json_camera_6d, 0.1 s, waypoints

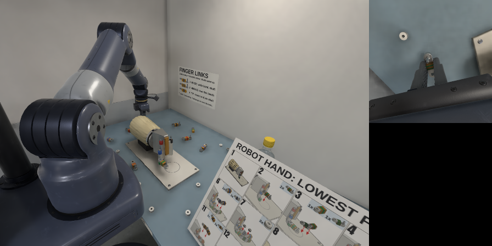R -244 -13 993, -4 89 46, 52 41 -75, 15. Base. Camera 500, 3 -89 -46
{"arm": {"position": [-0.244, -0.013, 0.993], "rotation": [0.853, -0.215, 0.476, 0.521, 0.413, -0.747], "gripper": 0.015}, "base": [0.000, 0.000, 0.000]}

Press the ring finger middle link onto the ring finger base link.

{"arm": {"position": [-0.243, -0.012, 0.993], "rotation": [0.846, -0.222, 0.485, 0.532, 0.404, -0.744], "gripper": 0.000}, "base": [0.001, 0.000, 0.001]}
